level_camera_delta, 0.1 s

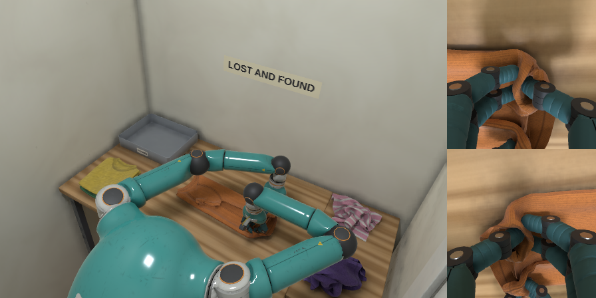R 158 1051 827, 11 98 15, -81 0 58, 0, tips 0 -5 141, 12 8 144, -12 8 144. L 227 1051 919, -3 100 -4, 81 0 -58, 0, tips 0 7 142, 12 -10 145, -12 -8 145. Base. Camera 1885, 2 63 78, 100 -4 0

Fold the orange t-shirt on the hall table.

R500506499t500520488i500483492m500483491 L501505499500500500500t500478487i500518491m500520490
